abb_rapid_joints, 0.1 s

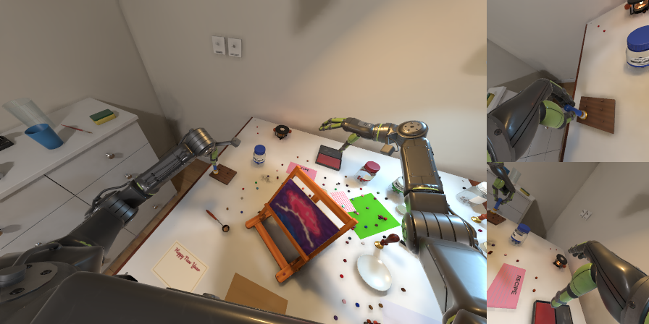R joints 54 28 -13 51 88 -73 -67, 660 -250 167, 28 41 -87, 48 73 50, 96, tips 15 -12 123, 21 106 124, 4 106 125, -13 107 122, -28 104 102. L joints 40 34 -40 107 20 -95 56, 528 213 92, 0 2 -100, -95 -30 0, 6, tips 15 -36 124, 24 -57 126, 6 -58 125, -10 -43 56, -22 -41 51. Torso joints 387. Base. Head 10 48. Camera 101 13 592, 66 12 -74, 17 -98 0
T_ROB_R: MoveAbsJ [54.2,27.9,-13.3,51.1,87.8,-72.9,-66.8], vmax, fine, tool0;
T_ROB_R: g_MoveTo 96.0;
T_ROB_R: Set_thumb [15.0,-12.0,123.1];
T_ROB_R: Set_index [21.1,105.7,124.2];
T_ROB_R: Set_middle [3.9,106.2,125.3];
T_ROB_R: Set_ring [-12.5,106.7,121.6];
T_ROB_R: Set_little [-28.2,104.4,102.2];
T_ROB_L: MoveAbsJ [39.9,33.8,-40.5,107.4,19.7,-95.1,56.5], vmax, fine, tool0;
T_ROB_L: g_MoveTo 5.7;
T_ROB_L: Set_thumb [15.0,-36.4,124.0];
T_ROB_L: Set_index [24.2,-56.6,125.5];
T_ROB_L: Set_middle [6.1,-57.6,125.3];
T_ROB_L: Set_ring [-9.9,-42.8,56.1];
T_ROB_L: Set_little [-21.6,-41.4,51.3];
Set_torso [386.8];
Set_base [0.0,0.0,0.0];
Set_head [9.9,48.0];

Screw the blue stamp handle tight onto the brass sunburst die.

T_ROB_R: Set_thumb [14.9,-11.9,123.1];
T_ROB_R: Set_ring [-12.6,106.7,121.6];
T_ROB_L: MoveAbsJ [39.8,33.8,-40.5,107.4,19.7,-95.1,56.5], vmax, fine, tool0;
T_ROB_L: g_MoveTo 0.0;
T_ROB_L: Set_thumb [17.0,-57.0,116.0];
T_ROB_L: Set_index [21.5,-46.3,121.3];
T_ROB_L: Set_middle [5.5,-47.8,120.8];
T_ROB_L: Set_ring [-10.3,-42.5,56.2];
T_ROB_L: Set_little [-21.2,-41.2,52.2];
Set_base [0.1,0.0,0.0];
Set_head [9.9,47.9];
